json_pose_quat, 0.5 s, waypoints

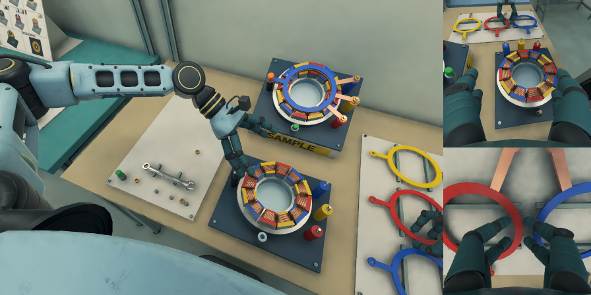R 387 -394 909, 0 0 -100, -100 0 0, 19, tips 19 -18 131, 19 18 131, -19 18 131, -19 -18 131. L 397 48 1030, -12 -81 -57, -99 15 0, 112, tips 18 66 131, 19 -66 131, -19 -66 131, -19 66 131. Base. Camera 119 26 1443, 51 21 -83, 38 -93 0
{"right": {"position": [0.387, -0.394, 0.909], "rotation": [0.000, -0.706, 0.709, -0.001], "gripper": 0.019, "thumb": [0.019, -0.018, 0.131], "index": [0.019, 0.018, 0.131], "middle": [-0.019, 0.018, 0.131], "ring": [-0.019, -0.018, 0.131]}, "left": {"position": [0.397, 0.048, 1.030], "rotation": [0.350, 0.580, -0.671, 0.300], "gripper": 0.112, "thumb": [0.018, 0.066, 0.131], "index": [0.019, -0.066, 0.131], "middle": [-0.019, -0.066, 0.131], "ring": [-0.019, 0.066, 0.131]}, "base": [0.000, 0.000, 0.000]}

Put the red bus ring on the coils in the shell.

{"right": {"position": [0.386, -0.394, 0.903], "rotation": [0.000, -0.705, 0.709, -0.001], "index": [0.019, 0.019, 0.131], "middle": [-0.019, 0.018, 0.132]}}
